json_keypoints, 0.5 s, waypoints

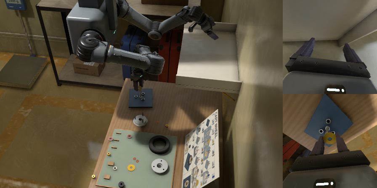R 225 51 113, 0 0 -100, -52 -85 0, 40. L 662 244 462, 59 38 -71, -22 92 31, 94. Base. Camera 529 -1406 1459, -14 71 -69, 98 18 -2
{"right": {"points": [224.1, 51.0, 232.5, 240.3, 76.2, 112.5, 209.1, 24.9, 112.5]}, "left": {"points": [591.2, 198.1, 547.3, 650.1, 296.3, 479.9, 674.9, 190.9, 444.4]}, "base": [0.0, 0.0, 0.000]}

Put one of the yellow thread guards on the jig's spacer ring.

{"right": {"points": [237.1, 53.5, 211.0, 250.8, 75.1, 91.1, 224.5, 31.8, 91.0]}, "left": {"points": [591.3, 198.0, 547.4, 650.1, 296.2, 480.0, 674.9, 190.8, 444.4]}, "base": [0.0, 0.1, 0.000]}
